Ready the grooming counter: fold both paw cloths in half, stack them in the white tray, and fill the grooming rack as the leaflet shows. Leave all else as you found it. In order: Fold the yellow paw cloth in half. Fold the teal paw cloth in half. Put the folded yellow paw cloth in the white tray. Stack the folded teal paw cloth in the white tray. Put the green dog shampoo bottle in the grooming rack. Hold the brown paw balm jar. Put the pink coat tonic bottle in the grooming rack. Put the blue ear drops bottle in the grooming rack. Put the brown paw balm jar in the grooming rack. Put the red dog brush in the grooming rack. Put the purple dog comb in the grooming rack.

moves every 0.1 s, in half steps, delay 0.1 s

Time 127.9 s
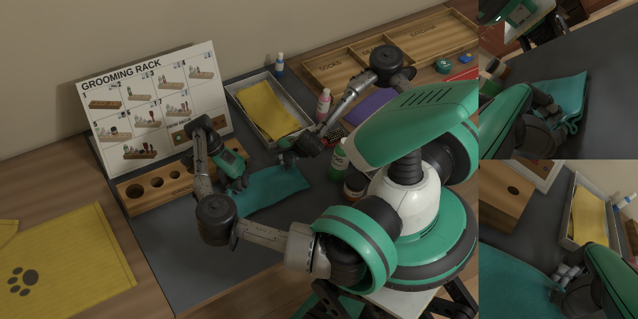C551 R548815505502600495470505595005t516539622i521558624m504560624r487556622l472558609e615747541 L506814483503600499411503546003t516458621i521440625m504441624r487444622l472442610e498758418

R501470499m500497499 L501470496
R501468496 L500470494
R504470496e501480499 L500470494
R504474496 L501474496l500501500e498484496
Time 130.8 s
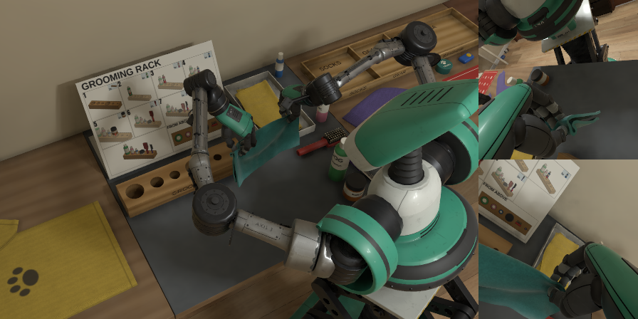C551 R546770513496600501451497587005t517539622i521558624m504559624r487556622l472558609e629727541 L510770482499600502404498526003t515458621i521440625m504441624r487444622l472443610e497740412

R489494531504478507500 L507494510503478500500
R488490536503478508500 L510490512504480501500
R488498536503480508500 L512496514503480500500
R487496540503480508500 L512494517503480500500
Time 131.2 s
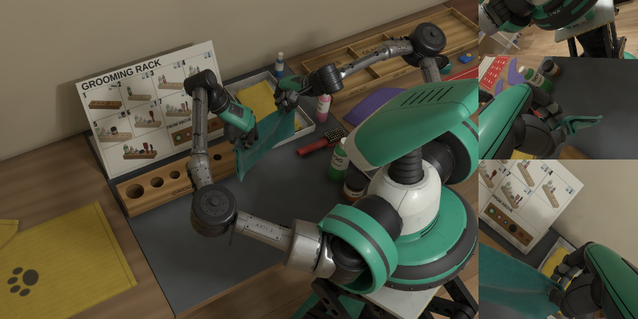C551 R543769521490599502437492577004t518540622i521559625m504559624r487556622l472558609e639731543 L512769485498600504401497510003t515458621i521441625m504441624r487445622l472443610e496738410

R485496541504480507500 L512496517503478500500
R484494540504480507500 L515496517504478501500i499508498
R484494540503478508500 L516496518506480500500
R484494540503478508500 L515496519504480498500
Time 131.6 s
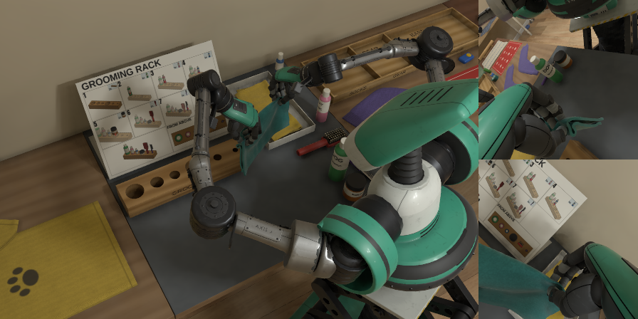C551 R540768528485599503429487569004t518540622i521559625m504559624r487556622l472558609e643734544 L514768488497600505400497496002t515458621i521441625m504441624r487445622l472443610e496738409

R484496540503478508500 L516496521503478500500t502491497i500508497m500503499
R481496540506480508500 L518496522503478500500l500501500
R483498539504480507500 L518496522504480501500
R483498536503480508500 L518498522504480501500m500504499r500501500
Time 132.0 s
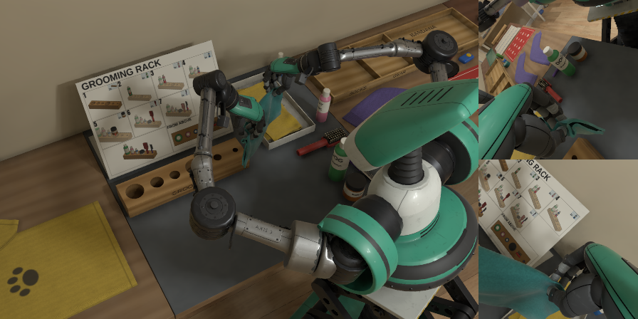C551 R535767537479598503419481555004t519540622i521559625m504559624r487556622l472558609e648738544 L517767494496600507402497480002t514458622i522442625m504441624r487445622l472443610e496737409

R481498534503478508500 L518498522504480501500
R483500536504478507500 L518500522504478498500
R482500533506480508500 L518500522504478498500i499508498
R484500532507480507500 L516500524504480498500t503490497
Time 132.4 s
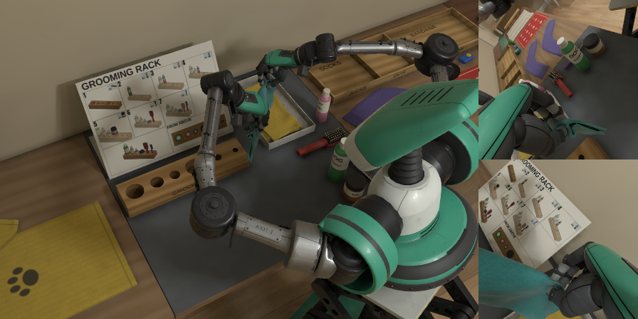C551 R531767545474597502412476542004t519540622i521559625m504559624r487556622l472558609e649740545 L521767498495599509406498465002t514459622i522442625m504442625r487446622l472444610e496737409

R482500530507480507500m500498500 L516498524504480498500
R482500527509480508500 L516500524504480498500i499509497m501504499r500501500l500501500e501490499
R482502527509480508500r500499500 L516500524504478498500t503489496
R482500527510480507500i500492498m500498499l501499500 L515500525504480498500m501505498
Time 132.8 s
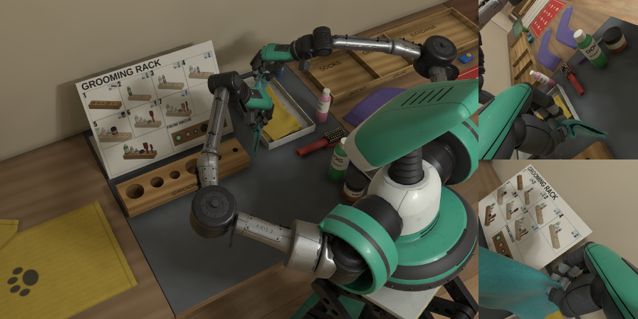C551 R527767550470595503409470529003t519540622i521559625m504558624r487556622l472558609e648742545 L523767503494599510411499454002t514459622i522442625m504442625r487446622l472444610e496736409

R481500526509480505500t498510497e490502502 L516500526506480500500r500501500l500501500
R482502524509482505500 L516502526506480500500
R482504524509480508500i499492497m500498499l500499500 L518502528506478497500i499509497
R482504524509480508500t498511496i499491497m500497499r500499500 L518502528506478497500
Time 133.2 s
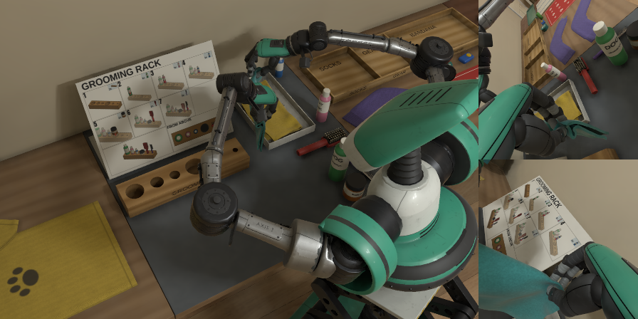C551 R523768555465594504407465514003t519541622i521559625m504558624r487555622l473557609e646743545 L526768508493599512419501441002t513459622i521442625m504442625r487447622l472445610e497735410

R482504524509480508500l500499500 L515504528504480498500
R484504523509480505500 L515504528504480498500e507486510
R482506522509480505500 L516504529504480498500
R482504522509480508500 L518504528506480500500
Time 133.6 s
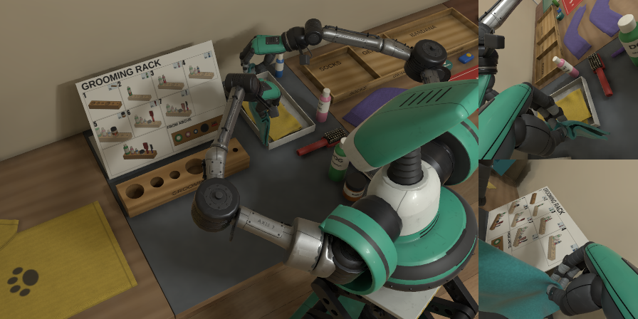C551 R519769560460592504408460499002t519541622i521559625m504557624r488554622l473556609e642746546 L529769515493599514429504430002t513459622i521443625m504442625r487447622l472446610e497734412

R484510520509480508500r500499500 L518510528504480498500
R482506522510482507500 L516506532504480498500
R484504520509482505500 L514504532504480498500
R488504516507484504500 L512502528506482500500
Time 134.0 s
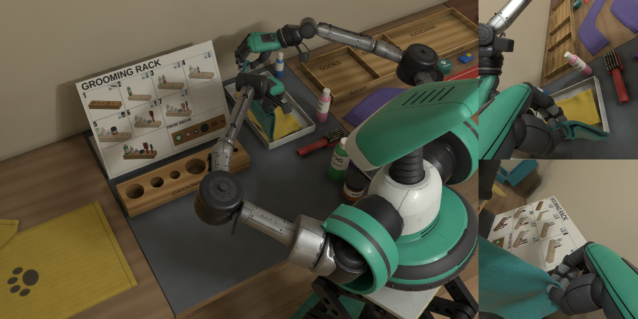C551 R515770565455589504412456484002t520541622i521559625m504557624r488553622l473556609e637749545 L533770521492598515439507421002t513459622i521443625m504442625r487447622l472446610e499732415

R490504510506486506500m500498500 L510502521503486500500
R492502506504490504500 L509502514503490500500i499509497
R496502504503494503500l500499500 L504502510
R497500503t497511496i500490497m500498499 Lt504488496
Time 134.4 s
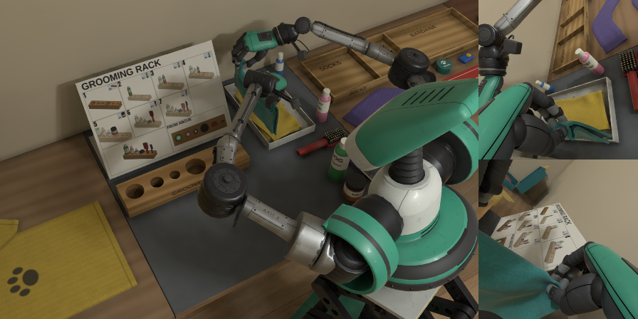C551 R513771567452588503415454473002t520541622i521559625m504556624r488553622l473556609e633752545 L535771526490598516448509415001t513459622i521443625m504442625r487447622l472446610e501730418

L500500500500498500500
hold
Rm500497499 L500498500m500506498r501501500l500501500
Ri499490496r500499500
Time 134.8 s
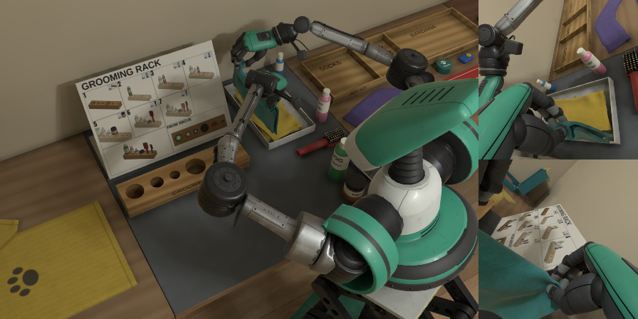C551 R512771568451587503416454472001t520541623i521559626m504556624r488553622l473555609e632753545 L535771526490598517449509414001t513458623i521443626m504442625r487447622l472446610e501730419

hold
Rl500499500 Li499510497
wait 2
Lt504487495i499510496r500501499
R500500500 L500500500m500506498l500501500
R500502503501500499500 L499500504
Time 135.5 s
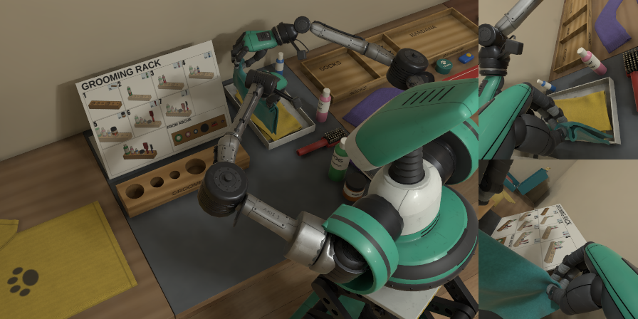C551 R512771568451587503416454472001t519541623i521559625m503556624r488552622l473554609e632753545 L535771527490598517449509414001t512459623i521443626m504442626r488449621l472447610e501730419

R499504507 L499502510e504496507
R498508514 L499506516500502500500
R496512518501500499500 L499510518
R496514521 L498514523
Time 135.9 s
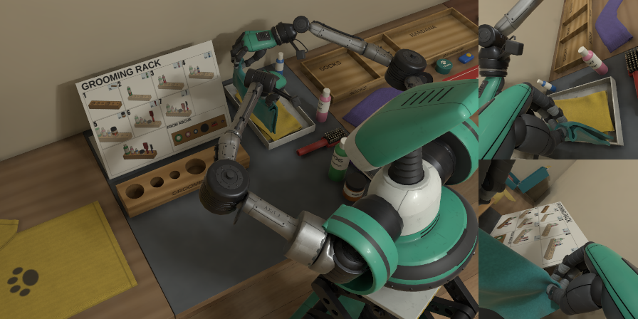C551 R512773570452588504415455472001t519541623i521559625m503556624r488552622l473554609e630754545 L534772529490598516448509415001t512459623i521443626m504443626r488449621l472447610e502730421

R496518521501500499500 L499518524501502501500
R499524521503500497500 L501522523
R500526520 L502526518
R503528514501500496500 L503530514500502500500
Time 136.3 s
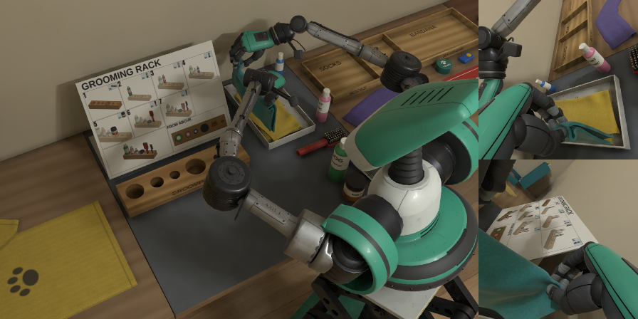C551 R511777575454588505415457471001t519541623i521559625m503555624r488552622l473554609e627755544 L534777534490598517447509415001t512459623i521443626m504443626r488449621l472447610e503733425

R504532510503500494500 L504532510
R504534507 L504534507500502500500
R506534506503500497500 L506532506500502500500e503510508
R509530505503500497500 L509534505500502500500
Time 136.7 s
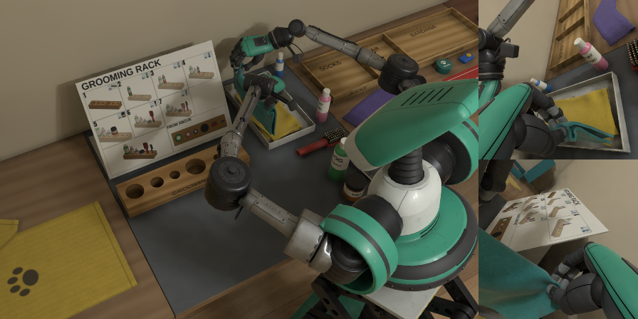C551 R512784576456590506413460471001t519541623i521559625m503555624r488552622l473554609e626757544 L535784536490598517446509416001t512459623i521443626m504443626r488449621l472447610e504736427

R510530507503500494500 L513530507501502501500
R513530507503502494500 L514530508
R514528508503502494500e509500503 L516528510500502500500
R517530508501500496500 L516530510500502500500
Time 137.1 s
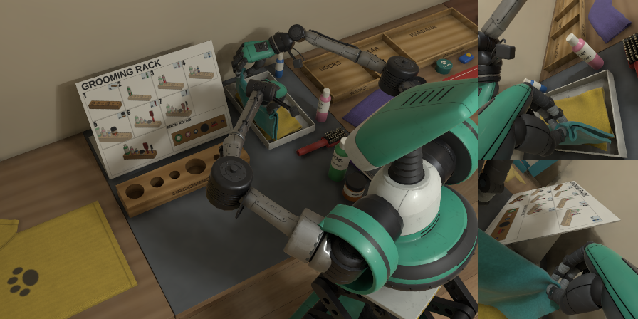C551 R514790578459591508412463471001t519541623i521559625m503555624r488552622l473554609e627759544 L537789537490598517445509417001t512459623i521443626m504443626r488449621l472447610e505738429

R519528509500500494500 L519530509500502500500
R519528509501500493500 L519526509500502500500
R519524509503502494500 L521526509500502500500
R520524511503502494500 L520524511e512504517
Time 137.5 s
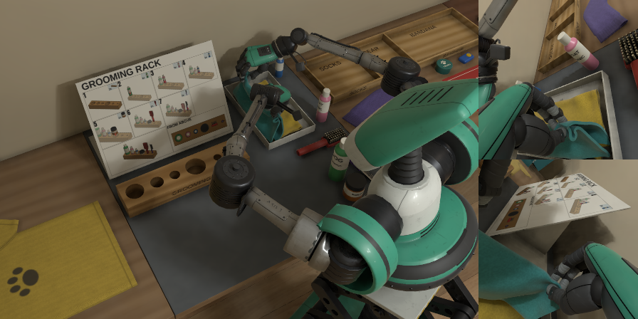C551 R519797580463593509410467471001t519541623i521559625m503555624r488552622l473554609e629760544 L541796540490598517444509418001t513459623i521443626m504443626r488449621l472447610e507742433

R520524511503502494500i500490497 L523524511500502500500
R522524512503500494500 L522524512
R522524512503500494500 L524524512501502501500
R523522514501502493500t497512495 L522524512
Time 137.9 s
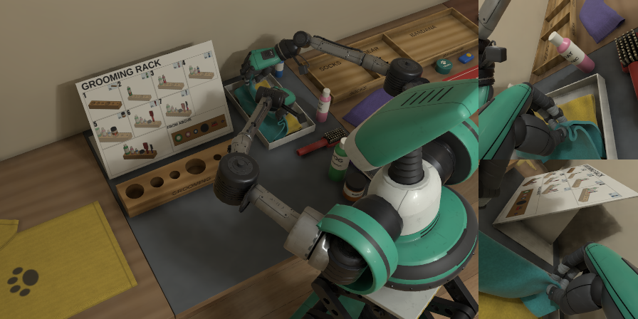C551 R523802583467594511409471471001t519541623i521558626m504555624r488552622l473554609e631761544 L546801543490598517443508418001t513459623i521443626m504443626r488449621l472448610e509743437

R523522514501502493500 L524522512500502500500
R522522512501502496500 L522522512500502500500
R522522512501502496500 L523520514
R523520514503502494500 L524520512500502500500
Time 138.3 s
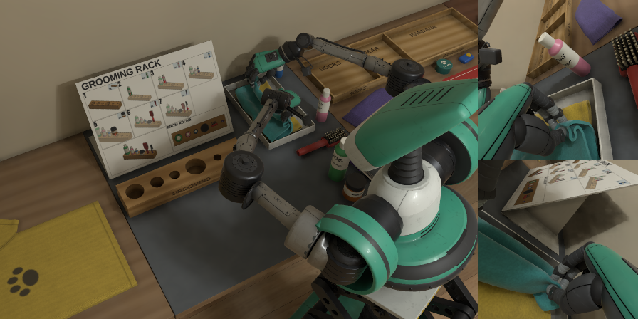C551 R527806585470595512408474472001t519541623i521558626m504555624r488552622l473554609e632762544 L550805545490598517442508419001t513459623i521443626m504443626r488449621l472447610e511745439

R524516515503502494500 L526518514
R524516515501500496500 L526514514e522502521
R524512515501500496500 L526512514
R522510512 L522508512
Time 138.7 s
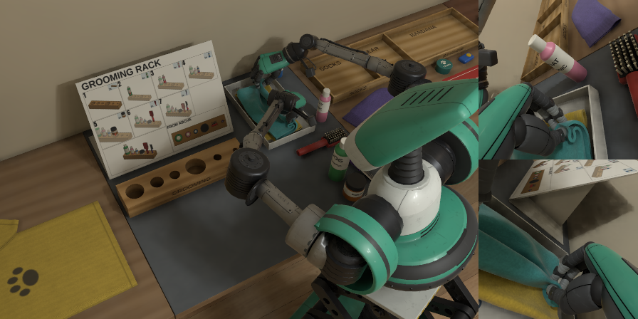C551 R532810589474596513406478472001t519541623i521558626m504555624r488552622l473554609e634762544 L555809548490598517441508420001t513459623i521443626m504443626r488449621l472448610e515747443

R517508508501502499500 L517508508
R513504507 L513504507
L507502504
R504500501
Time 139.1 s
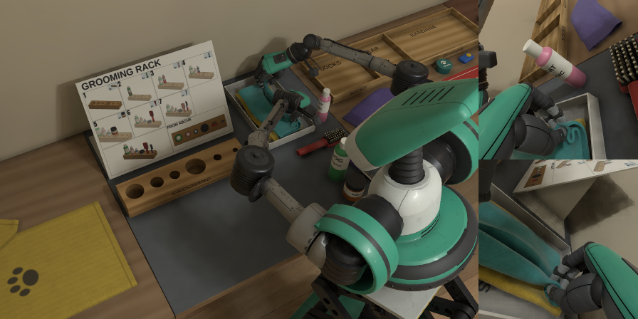C551 R535811591475596514406479473001t519541623i521558626m504555624r488552622l473554609e636762544 L558810550490598517441508420001t513459623i521443626m504443626r488449621l472448610e518748446

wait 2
R500500500
Rt498511496 Lt504488496i500509497l500499500
Rt497505498i499494498m501500500r500503500l500503500 Lt503494498i500506498m500503498r499497501l500497500
R499500499t496496501i499500499m501504501r500507500l500506500 L500500500t503504501i500499499m500499499r499492501l501494500
Rt496492501i500502500m500505501r500509500 Lt502507502i500497500m500497500r500491500l500493500
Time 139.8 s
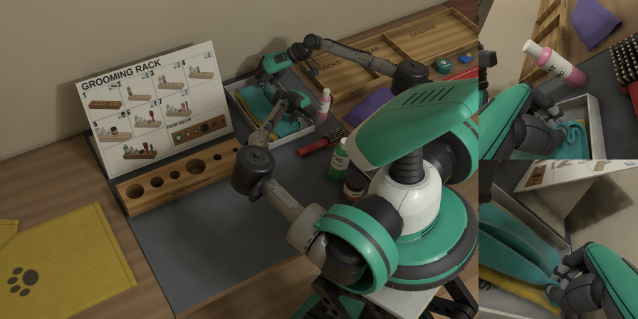C551 R535811591475596514406479473002t519541623i521559626m504556624r488553622l473555609e636762544 L558810550490598517441508420002t513459623i521443626m504443626r488448622l472446610e518748446

Rt496492501i500502500m500505501l500507500 Lt502508502i500496500m500497500r500493500l500494500
Rt497493501 Lt502507501i500497500l500495500
Rt499497500i500502500 Lt502506501
Rt500500501 Li499500500
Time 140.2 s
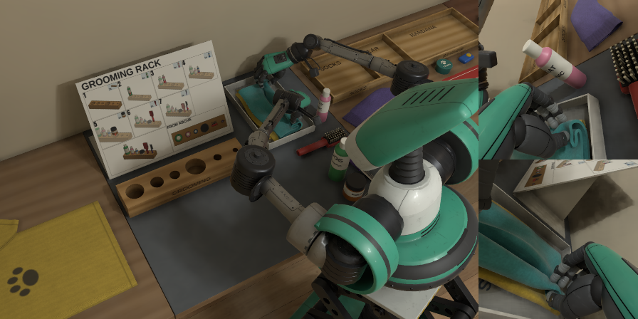C551 R535811591475596514406479473014t515532624i521560625m504561625r488561622l473563609e636763544 L558810550490598517441508420012t515466624i521439625m504439625r487440622l472438610e518748446

Rt501498500i500505500m500503500r500503500l500503500 Lt501508500i500497500m500497500r500496500l500496500
R500498500i500505500l500503500
Rt500498500i500505500 L499498499t501507500
Ri500501500
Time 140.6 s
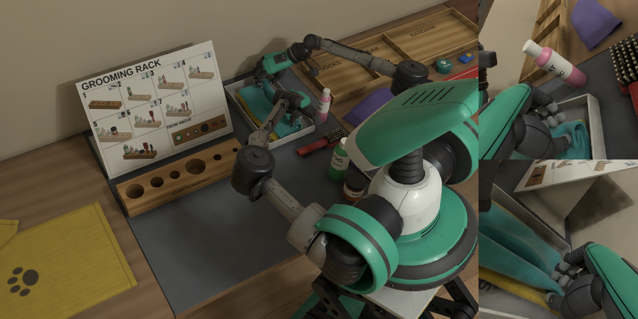C551 R535811591475596514406479473020t515530624i521566625m504564625r487564622l472566609e636762544 L558810550490598517441508420021t515472624i521437625m504437625r487436622l472434610e518748446

R500494500t500496500i500502500m500504500r500504500l500504500 L500494500t501507500i500496500m500496500r500496500l500496500
R500484500 L501486501
R504472501t500496500i500502500l500504500e506482506 L503476503t500506500i500496500m500496500l500496500
R509464503 L507468504t500503500
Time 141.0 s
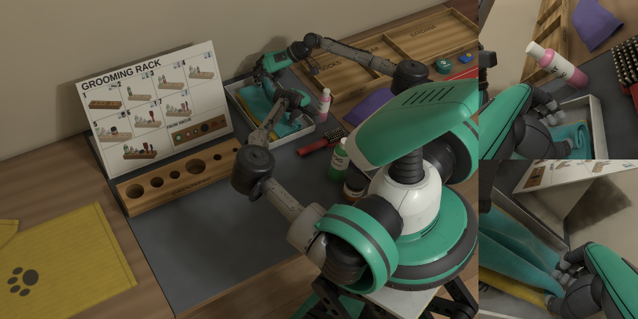C551 R535808591475596514406479473026t515527624i521567625m504568625r487568622l472570609e637761544 L558808550490598517441508420031t516479624i521433625m504433625r487432622l472430610e518747446

R510460504t500498500i500501500m500501500r500502500l500502500 L510462504t499499500i500498500m500498500r500498500l500498500
R506458503i500501500m500501500 L507456504t499496500
R503458500t500498500i500502500m500502500r500502500l500502500 L504456501t499498500i500498500m500497500r500497500l500497500
R500458497 L501458499i500498500
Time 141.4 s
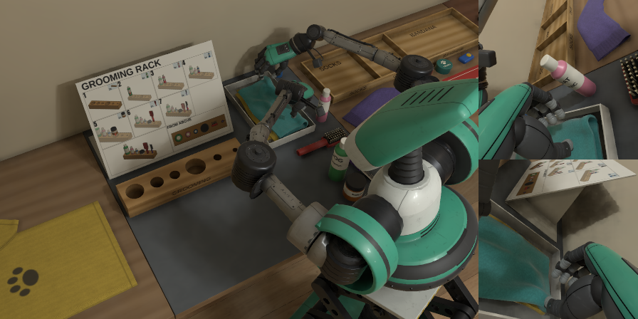C551 R536801591475596514406479473029t515525624i521568625m504568625r487570622l472571609e638758545 L559801551490598517441508420031t515477624i521431625m504431626r487430622l472429610e519745446

R501458496t500498500i500502500m500502500r500502500l500502500 L500458494t500502500i500497500m500497500r500497500l500497500
R501458496m500502500 L498460493
R504460496t500498500i500502500m500502500r500502500l500502500 L498458493t500503500i500497500m500497500r500497500l500497500
R503458494t500498500m500502500 L498460490
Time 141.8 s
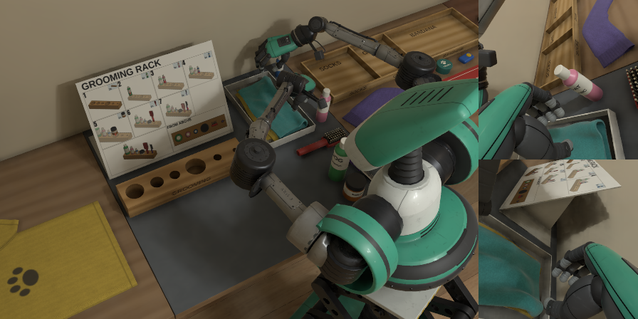C551 R537792590475596514406479473033t515523624i521571625m504571625r487572622l472574609e639755545 L559791550490598517441508420036t515479624i521428625m504428626r487427622l472425610e518740445

R503460494t500497500i500502500m500502500r500502500l500502500 L497460489t500503500i500497500m500497500r500497500l500497500
R501460493i500502500 L497460489
R501462493i500502500m500502500r500502500l500502500 L495462487t500503500i500498500m500498500r500498500l500498500
R501468493e501482501 L495466487t500502500
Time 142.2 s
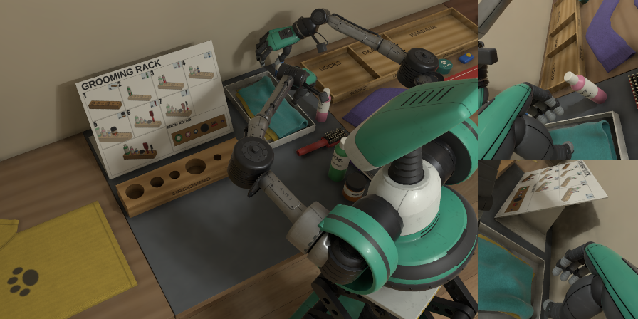C551 R537784589475596514406479473038t515520624i521573625m504573625r487574622l472576609e640752546 L559783548490598517441508420042t515482624i521425625m504425626r487424622l472422610e516737443

R501474496t500499500i500501500 L495474487i500498500m500499500r500498500l500498500
R503480497 L498482490
R503488497 L497490494
L499494499
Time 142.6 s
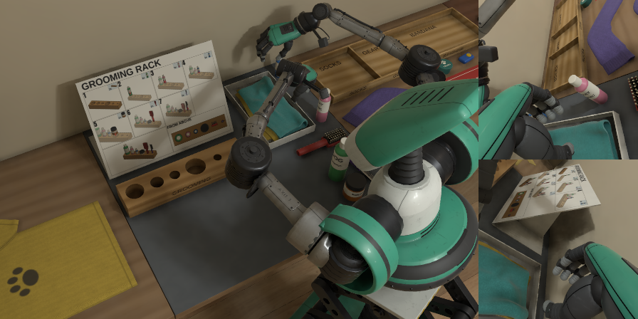C551 R538780589475596514406479473040t515520624i521574625m504574625r487574622l472576609e640750546 L558779546490598517441508420045t515483624i521423625m504424626r487422622l472421610e515735441

hold
hold
L503496494
L504492490t500501500m500499500
L507486484497498500500
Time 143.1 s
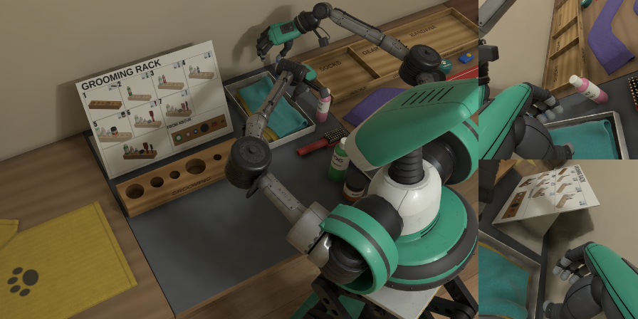C551 R538780589475596514406479473040t515520624i521574625m504574625r487574622l472576609e640750546 L558779545490598517441508420045t515483624i521423625m504424626r487422622l472420610e515735441

L511482480496496499500t500502500i500499500m500498500r500499500l500499500e497476489
L515476473497494497500
L518472467497494497500t500502500i500498500m500498500r500498500l500498500
L522468460496494496500
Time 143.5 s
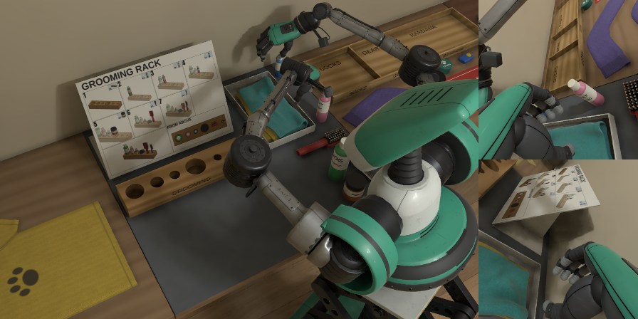C551 R538780589475596514406479473040t515520624i521574625m504574625r487574622l472576609e640751546 L560776541491598515443507418047t515484624i521422625m504422626r487422622l472420610e514731439

L524470454496492496500t500502500i500498500m500498500r500498500l500497500
L528476450496492496500
L531480450493492496500t501502500i500498500m501498500r500498500e495468476
L531484450493490496500
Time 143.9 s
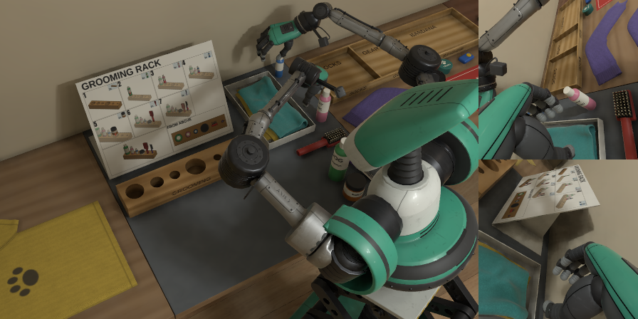C551 R538780588475596514406479473040t515520624i521574625m504574625r487574622l472576609e640750546 L565770533493599513448507415051t514486624i521420625m503420626r487420622l472417610e512725434

L531486450493490496500t500502500i500498500r500498500l501499500
L533490448493490496500t500501500
L534490450491490495500t500501500m500499500
L534492450491490495500t500501500e502474480
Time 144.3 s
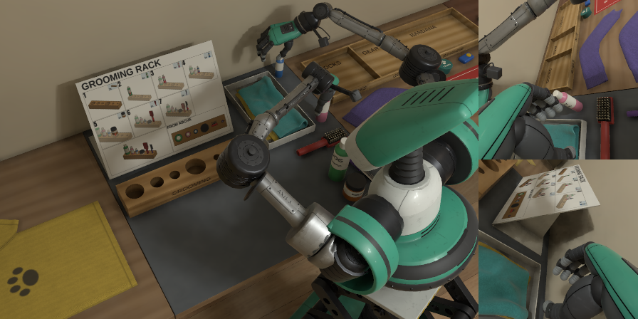C551 R538780588475596514406479473040t515520624i521574625m504574625r487574622l472576609e640750546 L572767522495600508454504411054t515488624i521418625m504419626r487418622l473416610e511719430

L534492450493490496500t500502500i500499500m500498500r500499500l500499500
L533494448494492497500
R500494500500500500500 L534492450496492496500r500499500
L533502448496492496500
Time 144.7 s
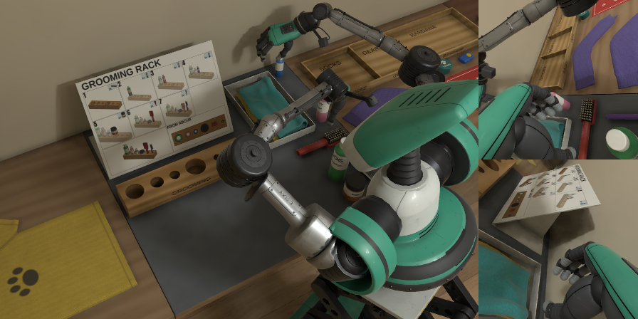C551 R538780589475596514406479473040t515520624i521574625m504574625r487574622l472576609e640751546 L579766512498600503460502408057t515489624i521418625m504417626r487417622l473415610e512714426

L530512448494494497500e502480486
L526528456496496499500
L520540467
L514550480
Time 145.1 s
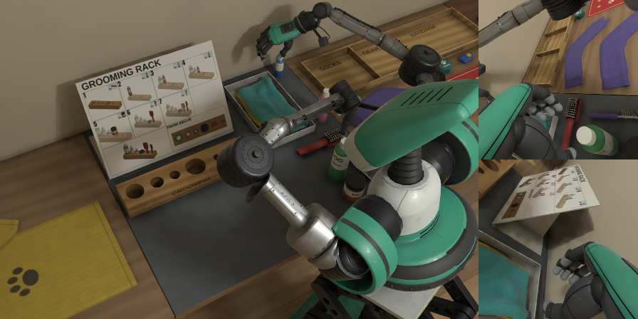C551 R538779588475596514406479473040t515520624i521574625m504574625r487574622l472576609e640750546 L586769501500600500465500406058t515490624i521417625m504417626r487417622l473414610e513711423

R499500501 L505548491
L500542497
L501534499
L501524499e503500506
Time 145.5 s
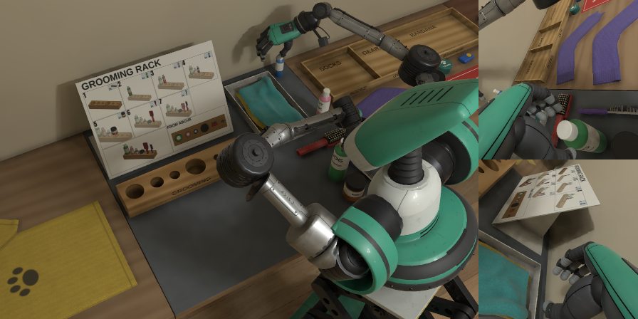C551 R537780589475596514406479473040t515520624i521574625m504574625r487574622l472576609e640750546 L587778499500600500465500406058t515490624i521417625m504417626r487417622l473414610e512713425

L501516499
hold
L499502499
L499500499500498500500
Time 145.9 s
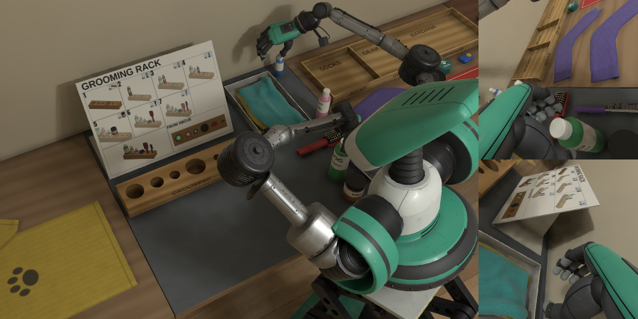C551 R538780589475596514406479473040t515520624i521574625m504574625r487574622l472576609e640750546 L587782499500600500465500406058t515490624i521417625m504417626r487417622l473414610e513713426

hold
hold
L500498500t500496500i500503500m500503500r500503500l500501500
Lt500491500i500509500m500509500r500508500l500507500
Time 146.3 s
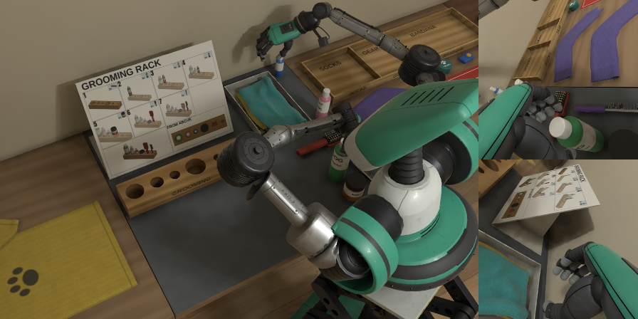C551 R538780589475596514406479473040t515520624i521574625m504574625r487574622l472576609e640750546 L587782499500600500466500406057t515489624i521418625m504417626r487417622l473415610e513713425

Lt500498500i499501500m500502500r500506500
Lt500491499i499504499m500502499r500506500l500507499
Lt500499500i500502500m500503500r500502500l500499499
Lt500496500i500505500m500505500r500505500l500503500
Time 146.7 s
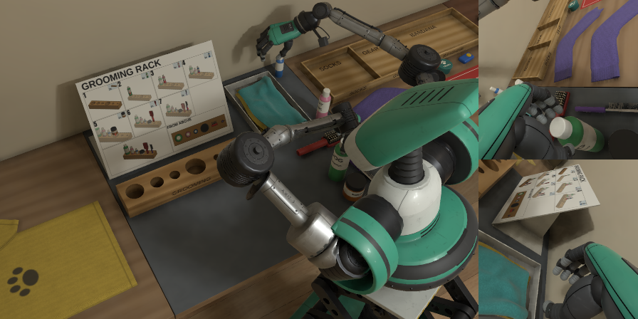C551 R537780589475596514406479473040t515520624i521574625m504574625r487574622l472576609e640750546 L587781499500600500466500406045t515482624i521423625m504421625r487424622l473423609e513713425

Lt500497500i500504500m500505500l500504500
Lt500496500i500504500m500504500
Lt501492499i500504499m500503499l500502500
Lt500500501i500501500m500502500
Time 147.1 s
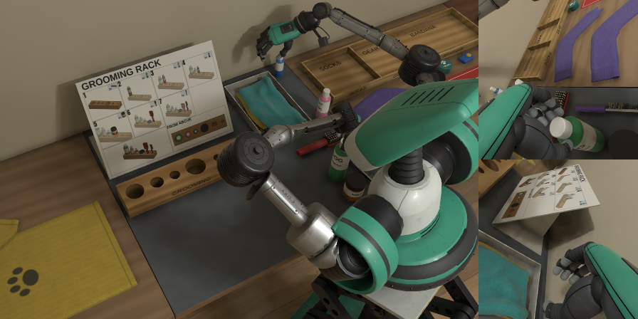C551 R537780589475596514406479473040t515520624i521574625m504574625r487574622l472576609e640750546 L587781499500600500466500406036t515478624i521428625m504427625r487428622l473426609e513713425

Lt500496500i500502500m500502500
Lt501488497i500507499m500504499
Lt500497500i500501500m500501500r500503500l500503500
Lt500491498i500504499m500503499r500506500l500507500
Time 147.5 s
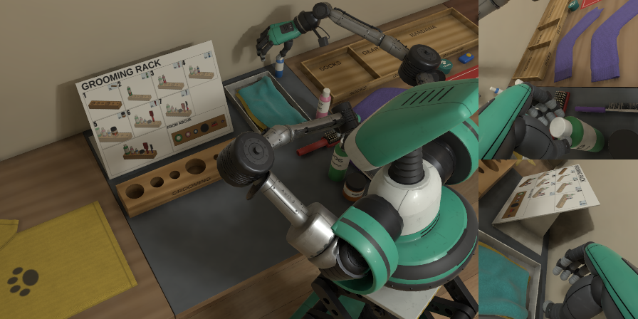C551 R537780589475596514406479473040t515520624i521574625m504574625r487574622l472576609e640750546 L587782499500600500466500406025t516471623i521432625m505431625r487429622l473426609e513713425

Lt501485496i500508498m500504499
Lt502479493i500511497m500506498
Lt502482494
Lt501482494i499512497m500507498r500502500l500502500
hold
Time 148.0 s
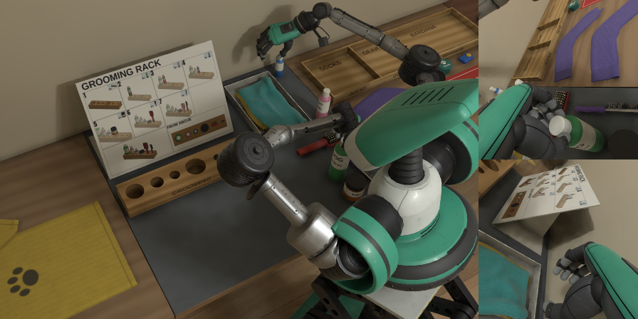C551 R537780589475596514406479473040t515520624i521574625m504574625r487574622l472576609e640750546 L587781499500600500466500406022t515469623i521432625m504432625r487436622l472434609e513713425

Lt501482494i499513497m500508498
Lt501484495i499511498m500507499r500501500l500501500
Lt501486496i500510498m500506499
L500494500
L500488500t501485495
L499476501t502483495i499511497m500507498r500502500l500502500
L497466500t502480494i499512497m500508498
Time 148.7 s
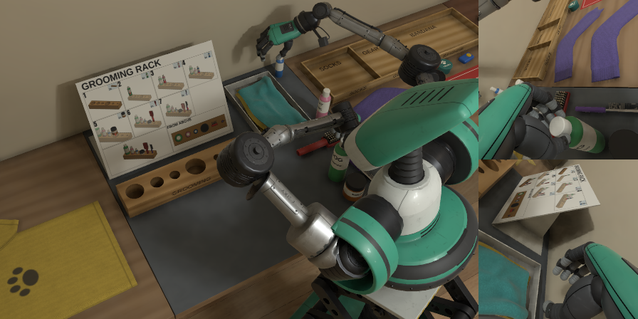C551 R537780589475596514406479473040t515520624i521574625m504574625r487574622l472576609e640750546 L587780499500600500466500406022t515469623i522433625m504432625r487436622l472435609e513712425

L492458500t502478492i499514496m501509497
L482454499500498500500t502475491i499515496
L465458497500492500500i499516495
L449466493500488500500m500511496r500501500
